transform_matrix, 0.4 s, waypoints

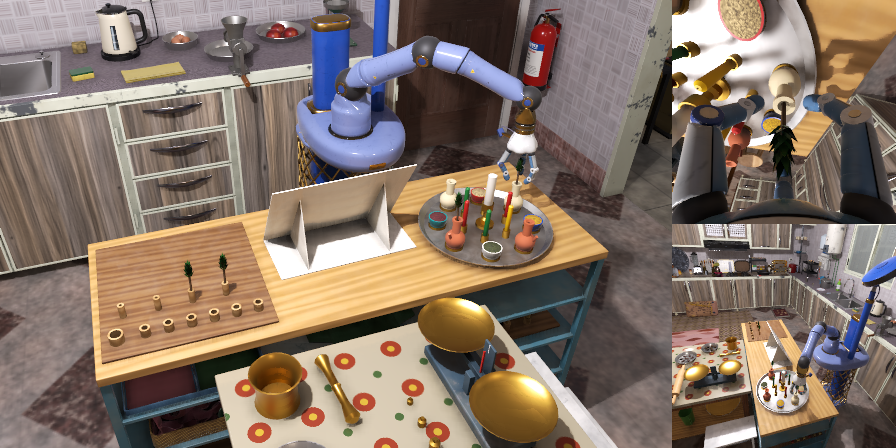R 536 382 131, 9 0 -100, 26 97 2, 51, tips 0 -34 146, 29 16 147, -29 17 147. Base. Camera 1941 -704 1176, -76 26 -59, 33 95 0
matrix: -0.962 0.259 0.087 0.536 0.260 0.966 0.002 0.382 -0.083 0.025 -0.996 0.131; gripper: 0.051; thumb: 0.000 -0.034 0.146; index: 0.029 0.016 0.147; middle: -0.029 0.017 0.147
base: 0.000 0.000 0.000

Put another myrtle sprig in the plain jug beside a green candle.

matrix: -0.962 0.259 0.087 0.535 0.260 0.966 0.002 0.383 -0.083 0.025 -0.996 0.155; gripper: 0.052; index: 0.030 0.016 0.146; middle: -0.030 0.017 0.147
